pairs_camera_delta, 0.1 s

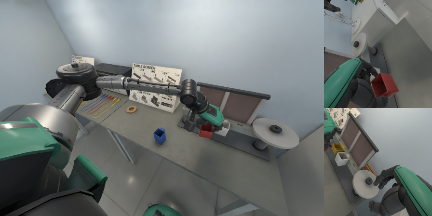R 453 75 264, 7 63 78, -5 -77 63, 35, tips 15 22 125, 24 72 126, 6 72 125, -10 40 66, -21 39 59. L 193 87 465, 8 55 83, -97 -17 20, 30, tips 14 -16 124, 15 -76 125, 6 -45 64, -10 -43 57, -21 -41 52. Base. Head 32 34. Camera 547, -8 -75 -65

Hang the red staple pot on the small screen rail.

R: position x=+0 y=+0 z=+0 thumb thumb_x=+0 thumb_y=+0 thumb_z=+0 index index_x=+0 index_y=+0 index_z=+0 middle middle_x=+0 middle_y=+0 middle_z=+0 ring ring_x=+0 ring_y=+0 ring_z=+0 little little_x=+0 little_y=+0 little_z=+0 | L: position x=+31 y=+6 z=-13 rotation rx=+0.4 ry=+4.2 rz=+3.7 grip=-15 thumb thumb_x=+0 thumb_y=-7 thumb_z=-1 index index_x=+1 index_y=+7 index_z=-1 middle middle_x=+0 middle_y=+0 middle_z=+0 ring ring_x=+0 ring_y=+1 ring_z=+0 little little_x=+0 little_y=+0 little_z=+0
